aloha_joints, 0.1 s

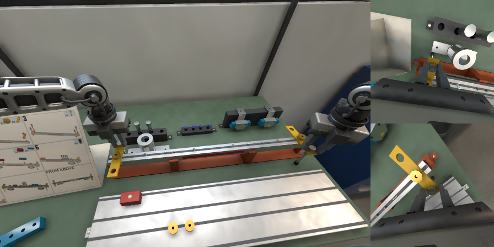R joints 69 92 -82 108 -94 77 46, 338 -460 112, 1 0 -100, -50 -87 0, 33. L joints 95 42 -109 103 -90 74 -120, 437 178 110, 0 0 -100, 0 -100 0, 19. Torso joints 452. Base. Head -7 46. Camera 120 -10 507, 69 -8 -72, -12 -99 0
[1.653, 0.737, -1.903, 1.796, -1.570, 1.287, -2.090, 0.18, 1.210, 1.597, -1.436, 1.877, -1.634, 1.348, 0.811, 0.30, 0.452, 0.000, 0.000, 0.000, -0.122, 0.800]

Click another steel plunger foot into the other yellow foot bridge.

[1.655, 0.740, -1.901, 1.799, -1.569, 1.287, -2.091, 0.00, 1.211, 1.597, -1.435, 1.876, -1.633, 1.349, 0.811, 0.30, 0.452, 0.000, 0.000, 0.000, -0.121, 0.800]
